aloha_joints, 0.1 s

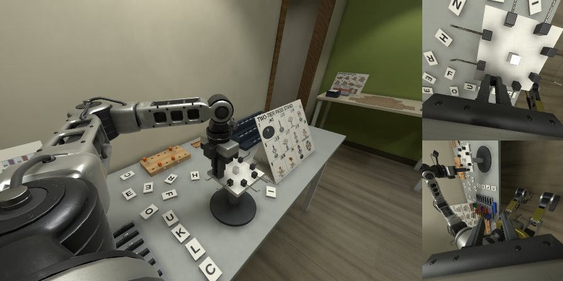R joints 129 63 -104 120 -30 69 39, 304 -107 1132, -17 68 -71, 18 -68 -71, 36. L joints 86 76 -83 111 90 -93 35, 391 358 931, 0 0 -100, 0 -100 0, 13. Torso joints 374. Base. Head 48 29. Camera 101 68 1274, 58 65 -49, 74 -67 0
[1.506, 1.322, -1.455, 1.929, 1.575, -1.621, 0.605, 0.12, 2.253, 1.092, -1.806, 2.089, -0.532, 1.210, 0.687, 0.33, 0.374, 0.000, 0.000, 0.000, 0.839, 0.507]

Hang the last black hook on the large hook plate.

[1.504, 1.323, -1.457, 1.930, 1.573, -1.619, 0.605, 0.23, 2.253, 1.092, -1.806, 2.089, -0.532, 1.210, 0.687, 0.33, 0.374, 0.000, 0.000, 0.000, 0.839, 0.507]
